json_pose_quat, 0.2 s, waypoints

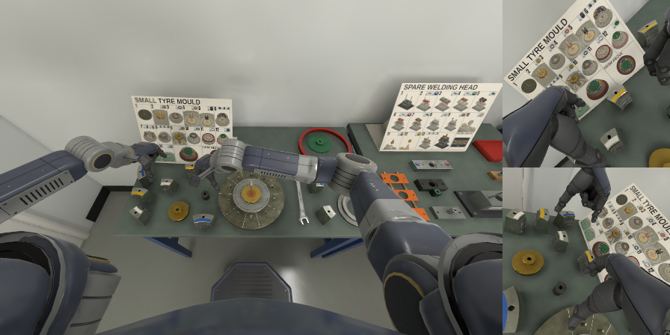R 426 156 149, -8 6 -99, 68 73 -1, 79, tips 15 -1 124, 23 92 125, 6 95 125, -10 40 66, -21 39 60. L 472 342 172, 0 0 -100, -99 17 0, 63, tips 15 8 124, 15 -97 126, 6 -43 74, -10 -40 66, -21 -39 59. Base. Head 0 56. Camera 105 2 704, 56 0 -83, 0 -100 0
{"right": {"position": [0.426, 0.156, 0.149], "rotation": [0.050, -0.365, -0.930, -0.014], "gripper": 0.079, "thumb": [0.015, -0.001, 0.124], "index": [0.023, 0.092, 0.125], "middle": [0.006, 0.095, 0.125], "ring": [-0.010, 0.040, 0.066], "little": [-0.021, 0.039, 0.060]}, "left": {"position": [0.472, 0.342, 0.172], "rotation": [0.000, -0.643, 0.766, -0.002], "gripper": 0.063, "thumb": [0.015, 0.008, 0.124], "index": [0.015, -0.097, 0.126], "middle": [0.006, -0.043, 0.074], "ring": [-0.010, -0.040, 0.066], "little": [-0.021, -0.039, 0.059]}, "base": [0.000, 0.000, 0.000], "head": [0.002, 0.972]}

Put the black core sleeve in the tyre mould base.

{"right": {"position": [0.426, 0.178, 0.109], "rotation": [0.116, -0.293, -0.949, -0.031], "gripper": 0.066, "thumb": [0.015, 0.004, 0.124], "index": [0.023, 0.087, 0.125], "middle": [0.006, 0.084, 0.125], "ring": [-0.010, 0.041, 0.065]}, "left": {"thumb": [0.014, 0.008, 0.124], "index": [0.015, -0.101, 0.125], "middle": [0.006, -0.043, 0.073], "little": [-0.021, -0.039, 0.060]}}
